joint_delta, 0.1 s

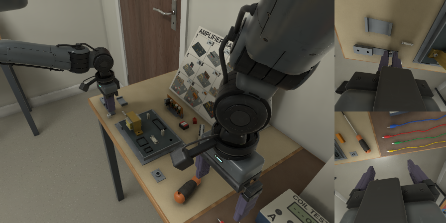R joints -47 108 3 126 -45 -14 128, 273 -416 230, 0 0 -100, 0 -100 0, 94. L joints -22 4 -11 100 1 -78 10, 280 194 27, 0 0 -100, -2 -100 0, 14. Torso joints 684. Base. Camera 47 -577 630, 43 65 -63, 84 -55 0

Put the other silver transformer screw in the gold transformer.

L500500500500500500500497 B500500500
